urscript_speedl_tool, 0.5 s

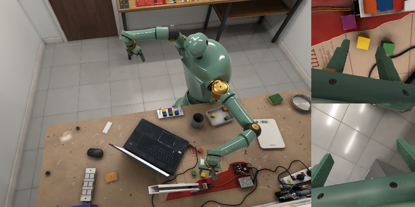R -130 1013 1031, 25 96 13, 76 -12 -64, 110. L 301 1202 257, -4 98 -21, -98 0 18, 46. Base. Camera 2036, 0 85 53, 100 0 0

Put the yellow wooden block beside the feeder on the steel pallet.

speedl(in_tool([0.000, 0.000, 0.000, 0.00, 0.00, 0.00]), a=5) # right
rq_move(0) # right
speedl(in_tool([-0.008, 0.001, 0.036, 0.00, 0.00, 0.00]), a=5) # left
rq_move(149) # left
set_base([0.000, 0.000, 0.000])
